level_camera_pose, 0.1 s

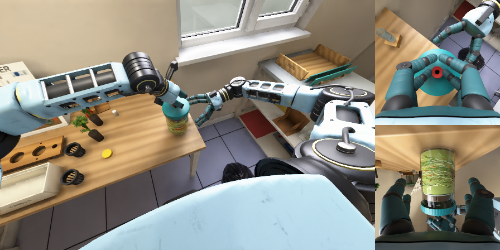R 29 460 375, -88 38 -30, 32 -1 -95, 112, tips 19 -66 131, 19 66 131, -19 66 131, -19 -66 131. L -42 364 358, 29 84 47, 85 0 -52, 1, tips 18 9 128, 19 -8 127, -19 -18 131, -19 17 131. Base. Camera 557, 0 84 54, 100 0 0
R507615344412538470532499405112t500500500i500500500m500500500r500500500 L490591340529584547585500448001t500500500i500500500m500500500r500500500 B500500500

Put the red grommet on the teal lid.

L490592340528585546585500448001t500500499m500511496r500489496
